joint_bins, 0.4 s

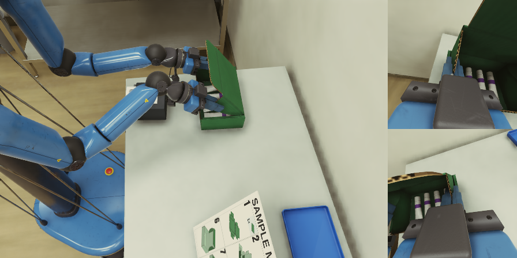R joints -34 12 95 -36 -62 44, 619 15 1004, 84 -5 -54, -8 -100 -4, 7. L joints 1 -2 99 2 -25 0, 634 218 982, 95 0 -31, 1 -100 3, 6. Torso joints 747. Base. Camera 482 -560 1827, 5 51 -86, 100 -9 0

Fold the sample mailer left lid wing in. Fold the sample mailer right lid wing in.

124 120 124 106 148 147 0 127 124 118 122 158 134 0 128 128 128 128
